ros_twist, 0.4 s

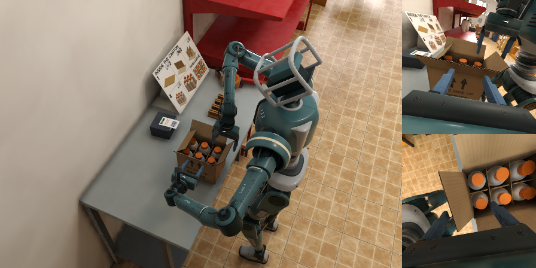R 265 106 1077, 0 14 -99, 100 -3 0, 94. L 351 261 1067, -3 -97 -22, -100 3 -1, 64. Base. Camera -48 1089 2432, 25 -58 -78, -92 -39 -1

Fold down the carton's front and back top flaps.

right_twist: {linear: {x: 0.000, y: 0.000, z: 0.000}, angular: {x: 0.00, y: 0.00, z: 0.00}}
right_gripper: {position: 0.094}
left_twist: {linear: {x: -0.002, y: -0.010, z: -0.018}, angular: {x: -0.02, y: 0.00, z: 0.00}}
left_gripper: {position: 0.066}
cmd_vel: {linear: {x: 0.000, y: 0.000}, angular: {z: 0.000}}
